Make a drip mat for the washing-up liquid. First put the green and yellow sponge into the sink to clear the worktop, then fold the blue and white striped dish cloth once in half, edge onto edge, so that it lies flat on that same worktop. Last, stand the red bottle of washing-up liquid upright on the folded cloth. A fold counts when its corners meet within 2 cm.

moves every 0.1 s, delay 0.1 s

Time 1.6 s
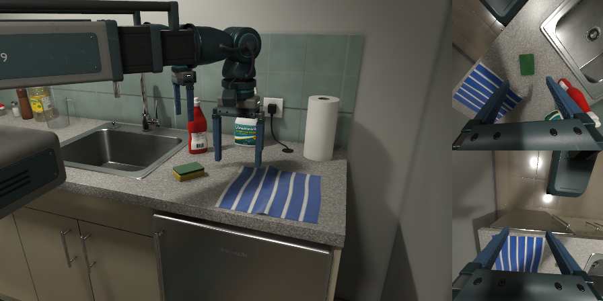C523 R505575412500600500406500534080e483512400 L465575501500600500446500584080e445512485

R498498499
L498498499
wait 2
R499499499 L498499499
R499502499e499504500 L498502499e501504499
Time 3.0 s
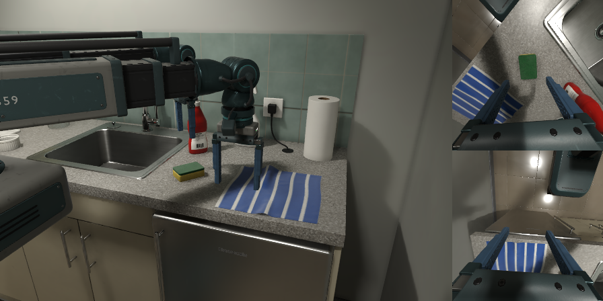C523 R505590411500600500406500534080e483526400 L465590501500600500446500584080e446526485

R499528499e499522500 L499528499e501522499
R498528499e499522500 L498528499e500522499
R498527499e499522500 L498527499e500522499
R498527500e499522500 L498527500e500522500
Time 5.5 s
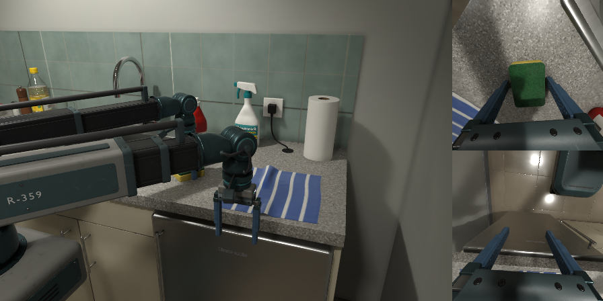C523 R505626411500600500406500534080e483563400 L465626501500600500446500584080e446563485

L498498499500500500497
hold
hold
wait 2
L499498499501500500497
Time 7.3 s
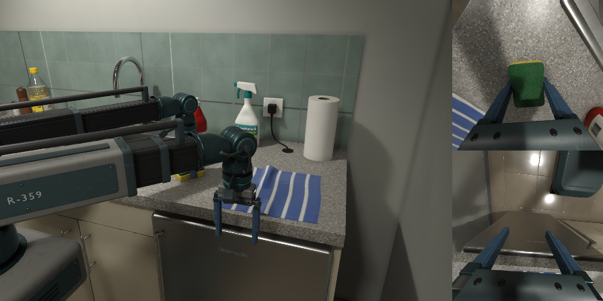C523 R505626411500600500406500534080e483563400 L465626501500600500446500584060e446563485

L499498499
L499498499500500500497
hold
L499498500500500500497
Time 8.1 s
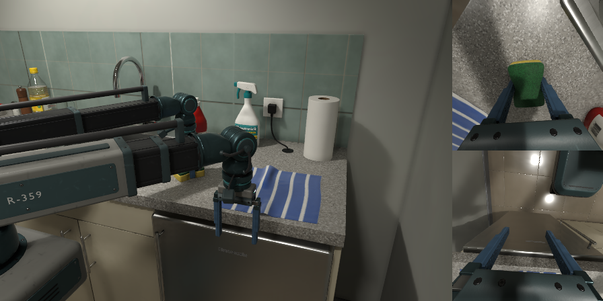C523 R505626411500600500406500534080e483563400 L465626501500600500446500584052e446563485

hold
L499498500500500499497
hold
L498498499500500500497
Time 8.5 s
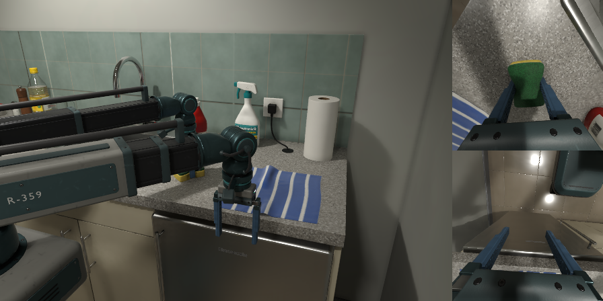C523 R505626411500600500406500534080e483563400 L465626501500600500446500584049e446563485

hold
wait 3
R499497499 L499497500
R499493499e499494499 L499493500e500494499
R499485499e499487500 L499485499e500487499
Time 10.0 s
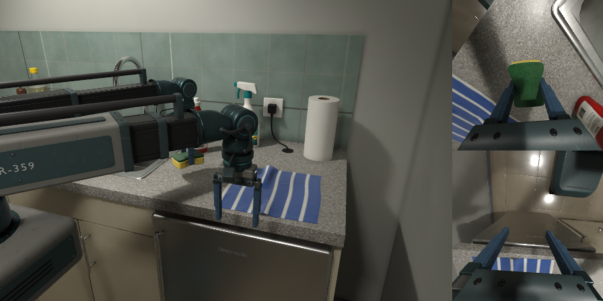C523 R505614411500600500406500534080e483551400 L465614501500600500446500584047e446551485

hold
L492498505501503500500
L485498512501506500500
L475498520500508500500
L467498526500511500500
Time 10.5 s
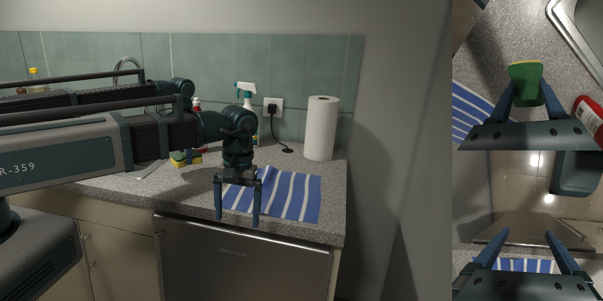C523 R505614411500600500406500534080e483551400 L462614503500600500450500587047e444551486

L462498530500513500500
L461498532500514500500
L460498533500514500500
L460498532501514500500
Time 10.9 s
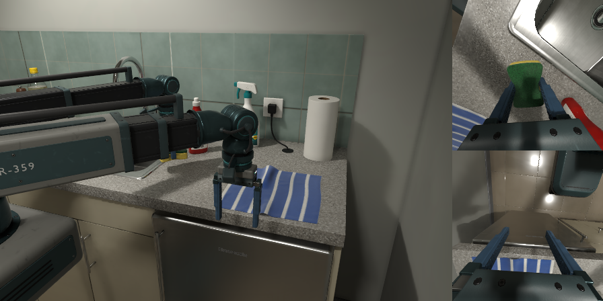C523 R505614411500600500406500534080e483551400 L448614515500600500467500594047e431551497

L460498532501514500500
L460498532500514500500
L460498533500514500500
L461498532501514500500
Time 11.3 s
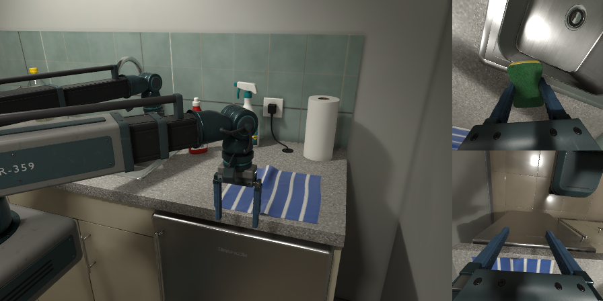C523 R505614411500600500406500534080e483551400 L431614530500600500487500599047e416551510

L461498532501514500500
L461498532500514501500
L463498530500513501500
L468498526501511500500
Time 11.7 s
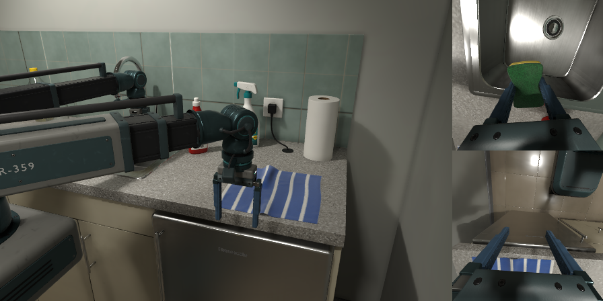C523 R505614411500600500406500534080e483551400 L414614544500600500508500600047e402551522

R499498499 L477498518501508500500
L485498512500505500500
L492498505500503500500
hold
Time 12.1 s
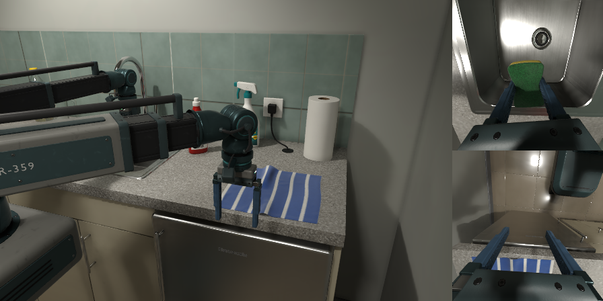C523 R505614411500600500406500534080e483551400 L404614552500600500521500598047e393551530

L499498499
hold
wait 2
R499499499 L499499499
R499503499e499504500 L499503499e501504500
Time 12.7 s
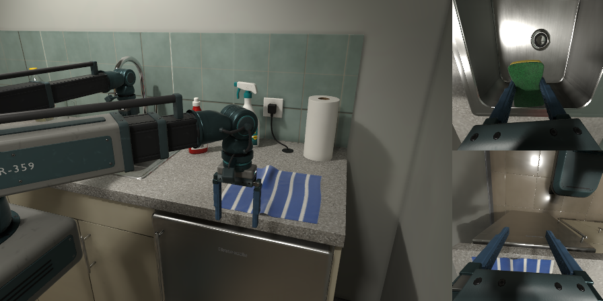C523 R505614411500600500406500534080e483551400 L403614553500600500522500598047e392551530

R499508499e499510500 L499508499e501510501
R499514500e499516500 L499514500e501516501
R499519500e499519500 L499519500e501519501
R499524500e499522500 L499524500e500522501
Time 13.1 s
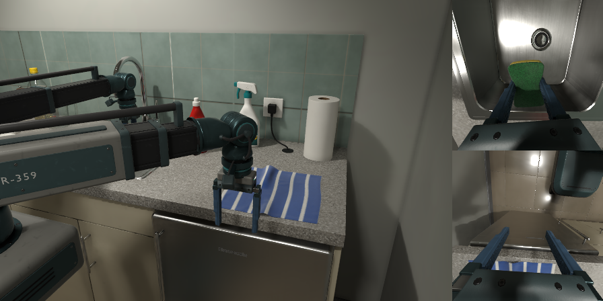C523 R505619411500600500406500534080e483555400 L403619553500600500522500598047e392555530

R499528499e499523500 L499527499e501523500
R499527499e499522500 L499527499e501522500
R499528499e500522500 L499528499e501522500
R499527499e500522500 L500527499e501522500
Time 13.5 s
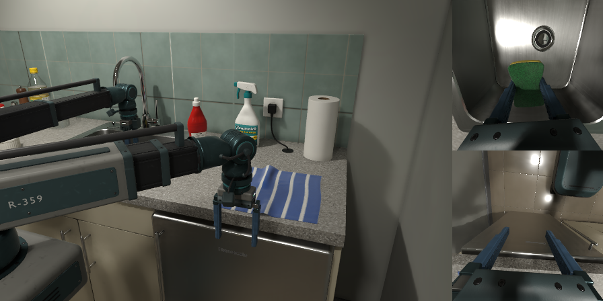C523 R505630411500600500406500534080e483567400 L403630553500600500522500598047e392567530

R500527499e500522500 L500527499e501522501
R500528500e500522500 L499528500e500522501
R499528500e499522500 L499528500e500522501
R499527499e499522500 L499527499e500522500
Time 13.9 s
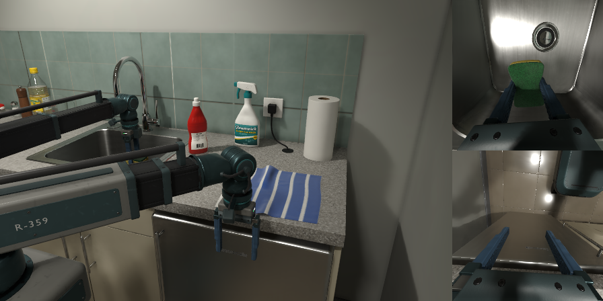C523 R505639411500600500406500534080e483575400 L403639553500600500522500598047e393575530

R499527499e499522500 L499527499e500522500
R499528499e499522500 L499527499e500522500
R499527500e499522500 L499527500e500522501
R499527500e499522500 L499527500e501522501
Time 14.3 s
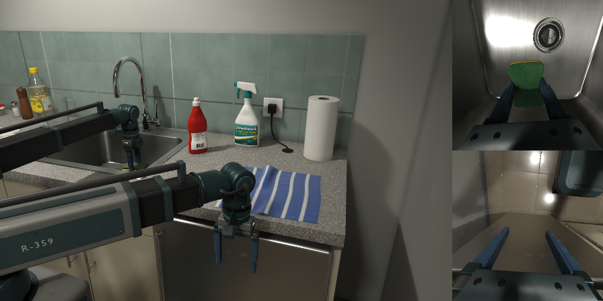C523 R505649411500600500406500534080e483585400 L403649553500600500522500598047e392585530

R499527499e499522500 L499527500e501522501
R499527499e499522500 L499527499e501522500
R500527499e500522500 L500527499e501522500
R500526500e500522500 L500526499e501522500
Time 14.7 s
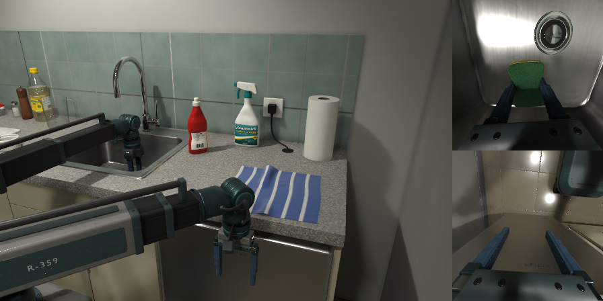C523 R505659411500600500406500534080e483595400 L403659553500600500522500598047e392595530

R499523500e499522500 L499523499e500522500
R499517500e499519500 L499517500e500519500
R499509499e499511499 L499509500e500511501
hold
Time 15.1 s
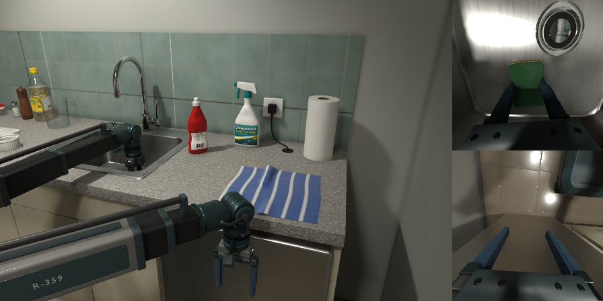C523 R505668411500600500406500534080e483604400 L403668553500600500522500598047e392604530

hold
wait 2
L500499499500500500525
hold
hold
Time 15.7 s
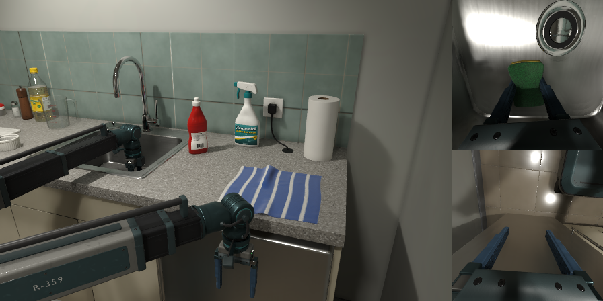C523 R505668411500600500406500534080e483605400 L403668553500600500522500598047e393605530

L499499500
hold
hold
hold
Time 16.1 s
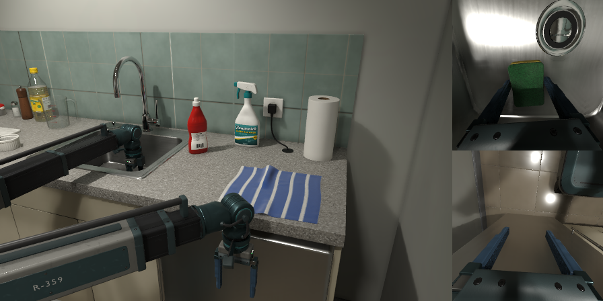C523 R505668411500600500406500534080e483605400 L403668553500600500522500598072e393605530

hold
L499498499
R500495500e499497500 L499495499e500497500
R500490500e499492500 L499490500e500492500
R499484499e499486500 L499484500e500486501
R499479499e499481499 L499479499e500481500
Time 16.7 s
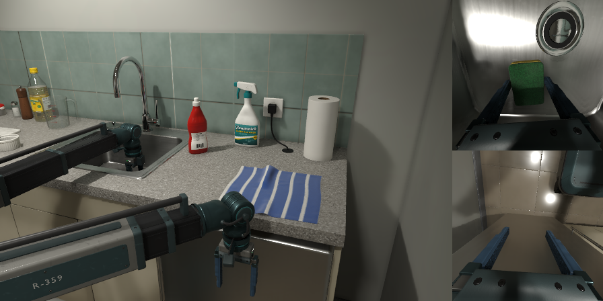C523 R505666411500600500406500534080e483603400 L403666553500600500522500598072e392603530

R499474499e499478500 L500474499e500478500
R499470499e499478500 L500470499e501478500
R499469500e499478500 L499469500e500478500
R500470500e499478500 L499470500e500478500
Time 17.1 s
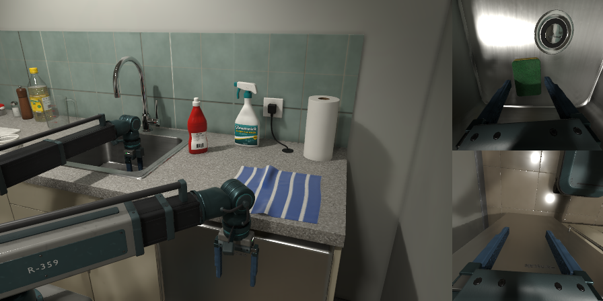C523 R505657411500600500406500534080e483594400 L403657553500600500522500598072e393594530

R500469500e499478500 L499469500e500478500
R499470499e499478499 L499469499e500478500
R499470499e499478499 L499470499e500478500
R499469499e499478499 L499469499e500478500
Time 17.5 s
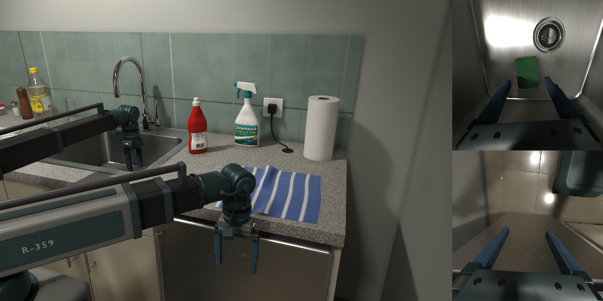C523 R505647411500600500406500534080e483584400 L403647553500600500522500598072e392584530

R499470499e499478500 L500469499e500478500
R499469499e499478500 L500469499e500478500
R499470500e499478500 L499470500e500478500
R499470500e499478500 L499470500e500478501
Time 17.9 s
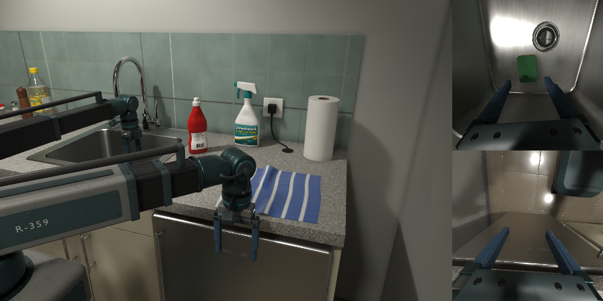C523 R505636411500600500406500534080e483572400 L403636553500600500522500598072e393572530

R499470500e499478500 L499470499e500478500
R500470499e499478500 L499469499e500478500
R500470499e500478500 L499470499e500478500
R499472499e499478499 L499472500e500478501
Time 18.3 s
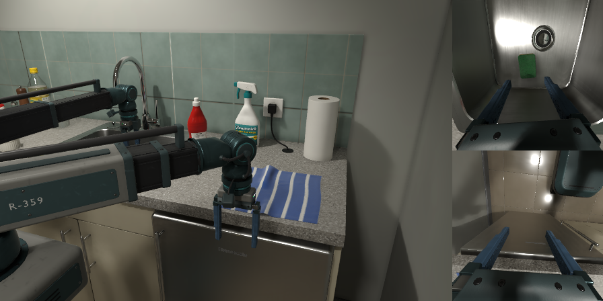C523 R505627411500600500406500534080e483564400 L403627553500600500522500598072e392564530

R499477499e499478500 L499477500e500478501
R499484499e499486500 L499484499e500486500
L499493499
R499498500
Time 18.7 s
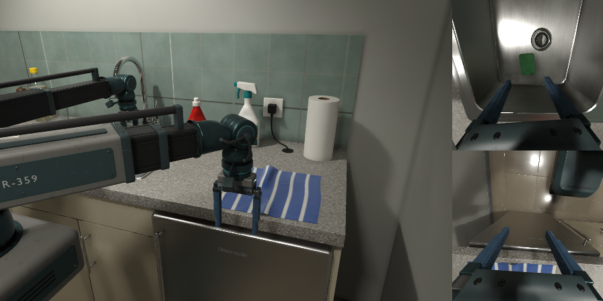C523 R505619411500600500406500534080e483556400 L403619553500600500522500598072e392556530

hold
hold
hold
R503498504500497498500 L505498495500500499500
R508498510499494496496 L512498489499500497496
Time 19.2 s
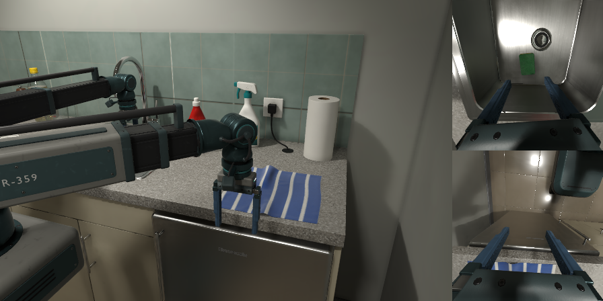C523 R505619411500600500406500534080e483556400 L403619553500600500522500598072e392556530

R514498518498490495500 L521498483498500494500
R519498524497487494492 L528497479498501493493
R522497528497485492500 L533497476498501492500
R523496529496485492489 L535496475498501491497
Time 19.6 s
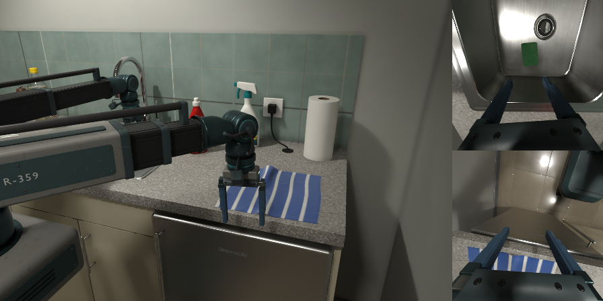C523 R511618419507600498402507521080e485556407 L412618547507600498523501597065e396556526

R523495529495484492500 L535495476497501491500
R523495530495484492496 L537495477497501491500
R523494529495484492500 L537494479497501491500
R523493530494484492497 L537493480498501491495
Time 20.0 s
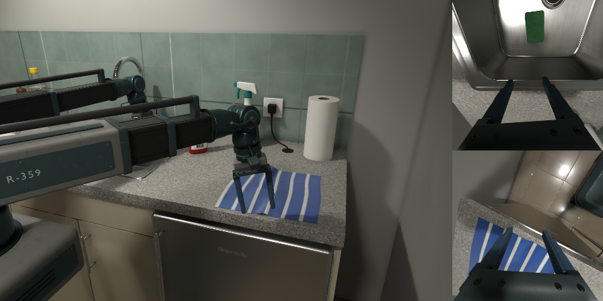C523 R521617432519598494402519496065e489556421 L428617537519598494524501597062e403556519

R523493529493485493500 L536493481498500491500
R523492530493485493496 L537492481497500491497
R523491530493485493500 L538491483497501491500
R522491530492485493497 L539491484498501491497
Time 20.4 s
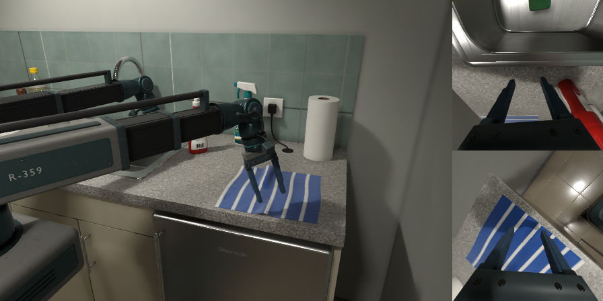C523 R532615445531594490408528472058e493556435 L444615529532594491525501597054e410556514

R523490530492485493500 L539490486498501491500
R523490529491485493497 L539489486497501491497
R522489529491486493500 L539489488497501491500
R522488530490486493496 L539488489498500491497
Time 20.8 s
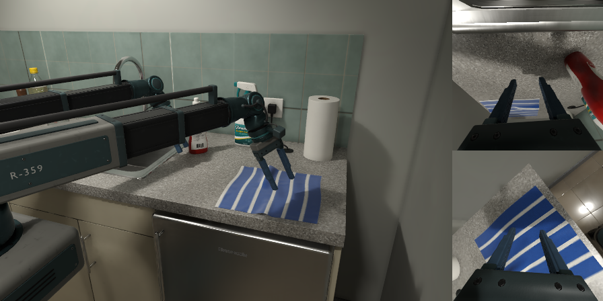C523 R542612458543589486420531449052e497555449 L461612523543589487527502596048e419555511

R522488529490487493500 L539488490498500491500
R523487529490487494497 L540487490498501491497
R523486530489487494500 L541486492498501491500
R522486530488487494496 L541485493498501491500
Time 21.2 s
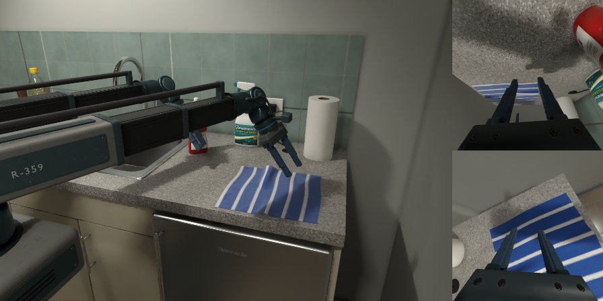C523 R553608471554582483435528429045e501556463 L479608518554583483528501596042e429556510

R522485530488487494500 L541485495498500490500
R523485529488488494497 L541485495498500490495
R522484530487488494500 L541484496498500491500
R522483530487488494497 L541484497498501491500
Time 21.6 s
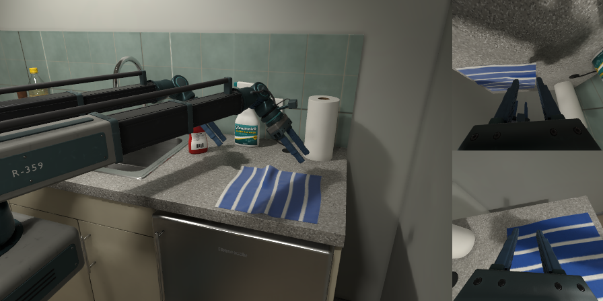C523 R564602485565573479454517413038e506556481 L499602516565573480528500596037e443556510

R520483527488490495500 L539484498498501492500
R517485523489491496500 L534485500498500493497
R512488517492494497500 L524488500499500494500
R507491511495496498500 L515490499499500496500
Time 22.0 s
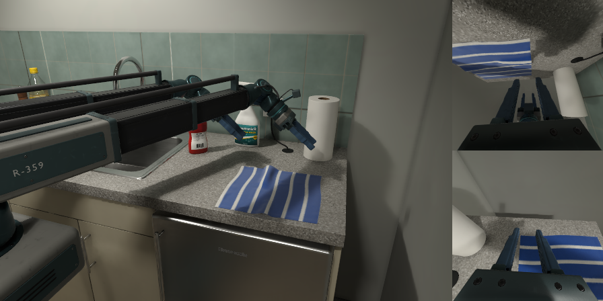C523 R572597496572565477467504406035e510556491 L514597516572566478529500596034e452556512

R503493505 L507493499
L501496499500500499500
hold
hold
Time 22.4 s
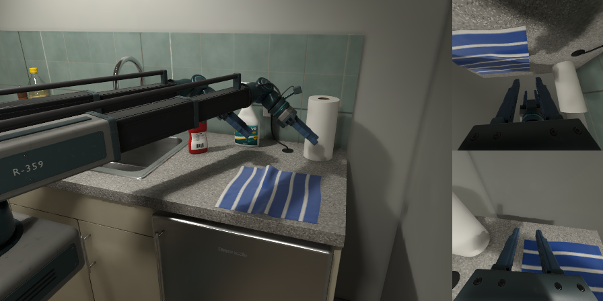C523 R574595499574563477470500405035e511555494 L519595516574563477529500596034e455555512

hold
hold
R499499499 L499499500
R498505499e500508501 L499505500e500508502
R498512499e500516501 L499513500e500516502
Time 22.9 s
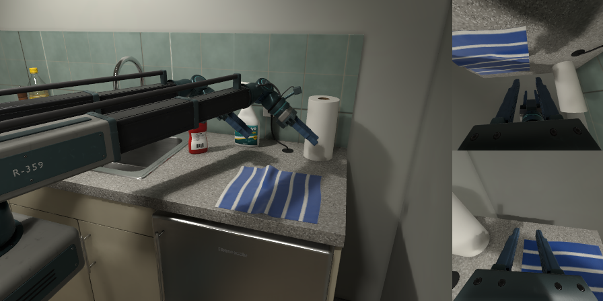C523 R574596499574563477470500405035e511556494 L519596516574563477529500596034e455556512

R499519500e501520501 L499520499e502520501
R499525500e503522501 L499526499e503522500
R499526499e503523500 L499527499e503523500
R499524499e502522500 L498524500e502522501
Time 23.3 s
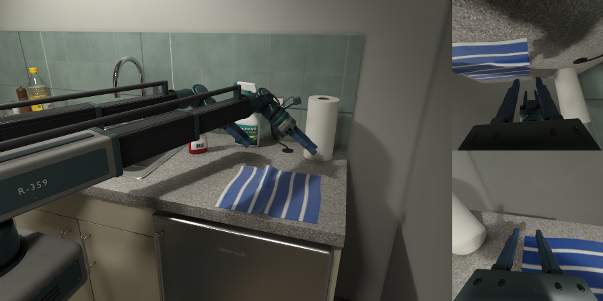C523 R574606499573564477470500405035e511564494 L519606516573564478529500596034e455564512

R499521499499500498500e501522501 L498522500e500522501
R498521500e500522501 L498522500e501522501
R498522500e500522501 L499522499e501522501
R499520500e500522501 L499521499e500522501
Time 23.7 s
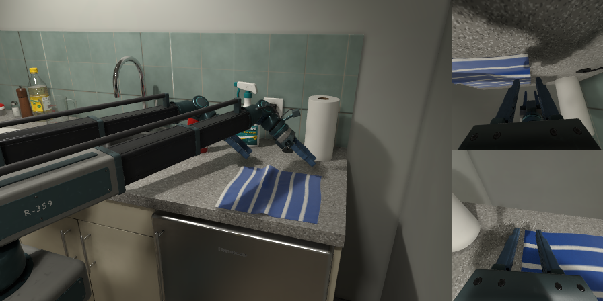C523 R574616499573564477470500405035e512574494 L519616516573564478529500596034e455574512

R499515499e498521501 L499516499e499521502
R499507499e498512501 Le499512502
L498499500
hold
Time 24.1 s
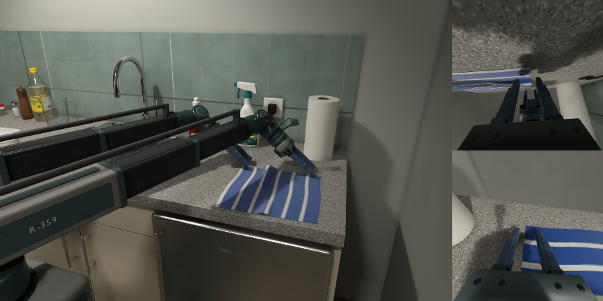C523 R574622499574563477470500405035e511582494 L519622516575563477529500596034e454582512

hold
hold
R500499500500500501500 L499500500500500501500
R502501499501500502500 L499502500501500502500
R503503499501500503500 L499504500501501503500
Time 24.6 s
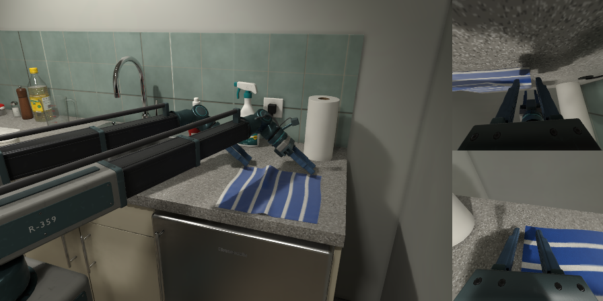C523 R575622499574563477470500405035e512582494 L519622516574563477529500596034e455582512

R503504499501500504500 L498505500501501504500
R502505499502500504500 L498506501502500505500
R501505499502500504500 L498505501502500504500
R499503499501500504500 L499503500501500503500
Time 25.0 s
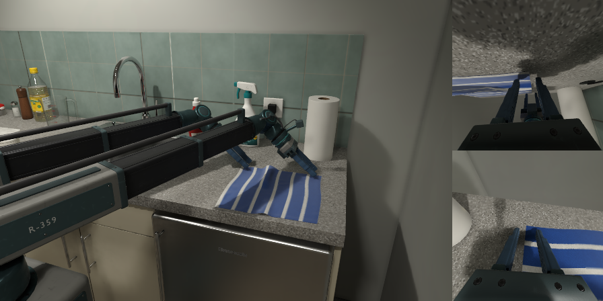C523 R576625499570568478470500405035e515582493 L518625516570568478530500595034e457582512

R499501499 L499502500501500502500
hold
R500501500501500501500 L499501500500500501500
hold
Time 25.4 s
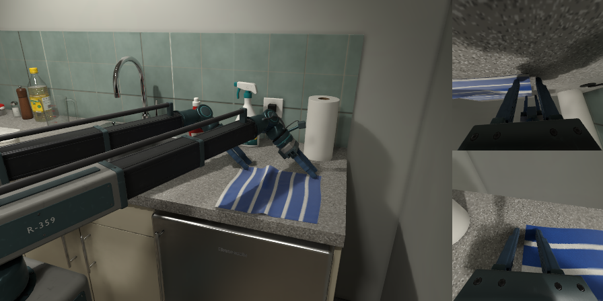C523 R576626498568570479470500404035e517582493 L518626517568570479530500595034e458582512

hold
R500500499501500500491 L499500499501501500491
R499499498500500499482 L499499498501501499483
R499499497 L498499497
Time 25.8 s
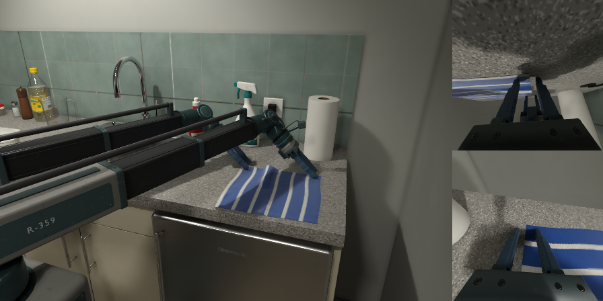C523 R576626498568570479471500404035e517582493 L518626516568570478530500595034e458582513

R499499496501501500474 L498499496500500500479
R498499495 L498499496
R498499496501500500493 L498499496500500500495
R498499496 L498499495
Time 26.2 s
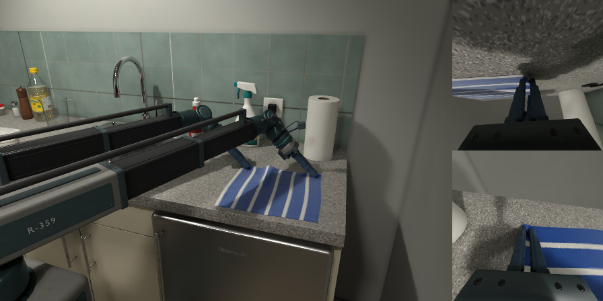C523 R576626497568570478470500405004e516582492 L518626515568570478530500595003e458582511

R498499495500500500495 L498499495
R498499494 L498499495
R498499495 L499499495
hold
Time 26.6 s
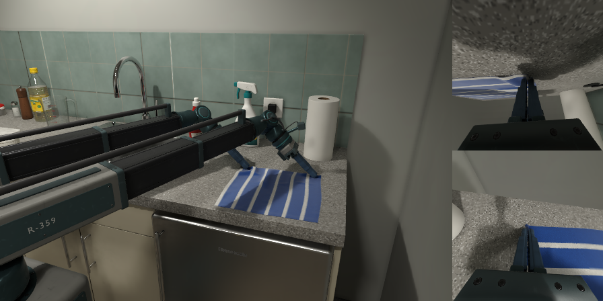C523 R575626495569570479470500405002e515582490 L517626514568570478530500595002e457582510

L499499498
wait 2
R499494498499500497500 L499494498500500497500
R498488495498500494500 L498488495499500494500
R495481485498500490500 L495482485497500491500
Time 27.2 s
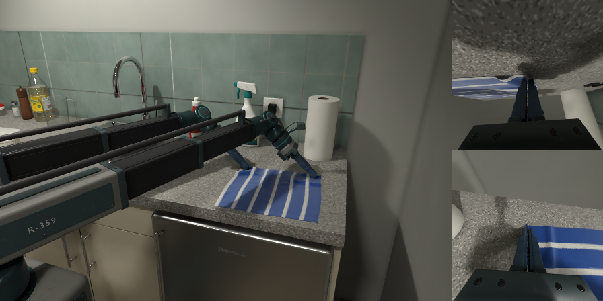C523 R575625495569569478470500405002e515582490 L517625513569569478530500595002e456582509

R491477474497500489500 L491478475496500489500
R488479465497500490500 L488480465497500490500
R486484461498501493500 L486484461498500493500
R486489458499501495500 L486489458499500495500
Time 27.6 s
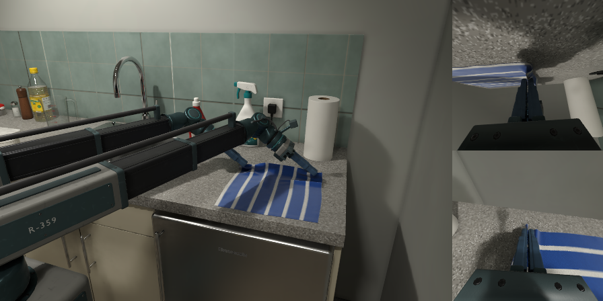C523 R572618485578558476470500405002e506582482 L514619504578558476530500595002e448582501

R486491458499500497500 L486492458499500497500
R486494458499500498500 L486494458499501498500
R486496458 L485495459
R487497458 L485497459
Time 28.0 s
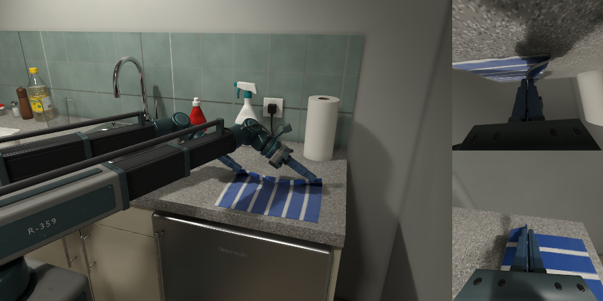C523 R567616467581553475470500405002e498582465 L509616486580554474530500595002e440582485

R487499458 L484499459
R487501458501501502500 L485502458501500502500
R487504458501501503500 L485504459501500503500
R487507460501500505500 L485507461501501504500
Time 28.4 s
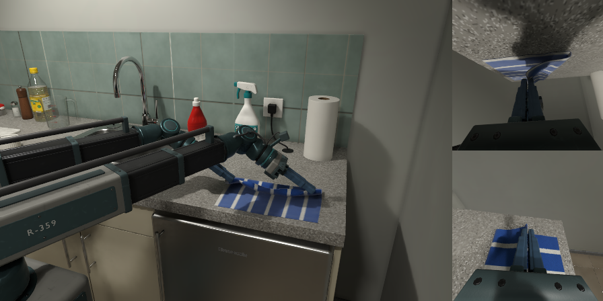C523 R561616449580554474469500405002e493582448 L503616468580554475531500595002e433582468

R488509464502500506500 L486510465502501506500
R491512474503500507500 L490512474503500507500
R494513483503500508500 L493513484503500508500
R497510492502500507500 L496511492502500507500
